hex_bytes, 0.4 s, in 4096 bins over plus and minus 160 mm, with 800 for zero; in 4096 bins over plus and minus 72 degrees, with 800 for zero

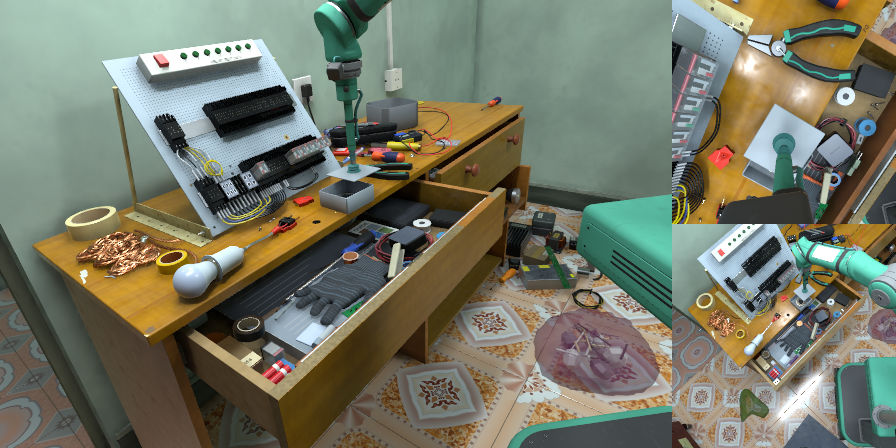R 10 315 879, 1 100 0, 100 -1 -5, 0. Camera 486, -4 45 89, 100 10 0

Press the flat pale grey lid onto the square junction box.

64A7308D8800800800FFF
